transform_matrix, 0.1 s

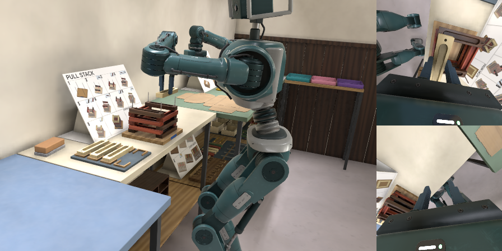R 292 -332 233, 1 -1 -100, -79 -62 0, 45. L 366 18 208, 0 0 -100, 96 -27 0, 30. Base. Camera 108 1356 493, 11 -95 -30, -99 -13 6
right matrix: 0.617 -0.787 0.006 0.292 -0.787 -0.617 -0.007 -0.332 0.009 0.000 -1.000 0.233; gripper: 0.045
left matrix: 0.266 0.964 0.005 0.366 0.964 -0.266 0.002 0.018 0.003 0.004 -1.000 0.208; gripper: 0.030
base: 0.000 0.000 0.000

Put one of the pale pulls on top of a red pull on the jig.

right matrix: 0.617 -0.787 0.005 0.292 -0.787 -0.617 -0.007 -0.333 0.009 0.000 -1.000 0.232
left matrix: 0.266 0.964 0.000 0.358 0.964 -0.266 0.005 0.023 0.004 -0.001 -1.000 0.200; gripper: 0.020
